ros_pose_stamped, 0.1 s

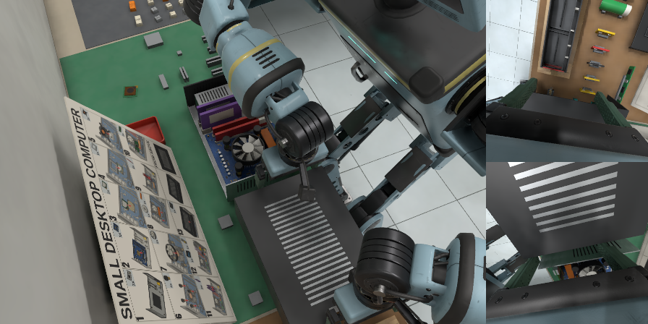R 392 68 882, -3 -17 -98, 99 -14 -1, 110. L 434 372 883, 2 16 -99, 99 -14 0, 110. Base. Camera 668 400 1641, -24 -45 -86, -87 50 -2
right_pose: {position: {x: 0.3918, y: 0.0684, z: 0.8821}, orientation: {x: 0.752, y: 0.653, z: -0.069, w: 0.054}}
right_gripper: {position: 0.1099}
left_pose: {position: {x: 0.4335, y: 0.3717, z: 0.8835}, orientation: {x: -0.752, y: -0.654, z: -0.061, w: 0.055}}
left_gripper: {position: 0.1099}
base: {forward: 0.0000, left: 0.0000, turn_left: 0.000}

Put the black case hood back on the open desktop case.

right_pose: {position: {x: 0.3926, y: 0.0784, z: 0.9231}, orientation: {x: 0.756, y: 0.651, z: -0.056, w: 0.045}}
right_gripper: {position: 0.1098}
left_pose: {position: {x: 0.4327, y: 0.3616, z: 0.9235}, orientation: {x: -0.754, y: -0.653, z: -0.053, w: 0.047}}
